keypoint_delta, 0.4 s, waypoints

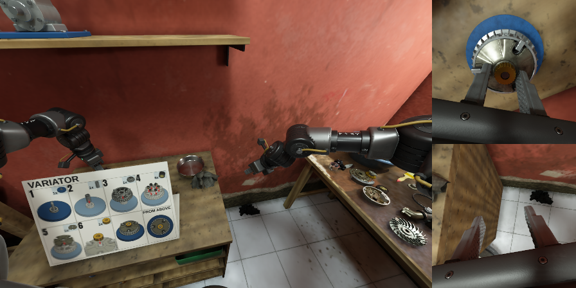R 171 518 453, -26 87 43, 86 0 51, 55. L -559 542 459, 0 100 0, -85 0 52, 35. Base. Camera 621, 0 63 78, 100 0 0

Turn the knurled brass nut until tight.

R499500500501501500501501500 L499500500498501446503501553 B500500500
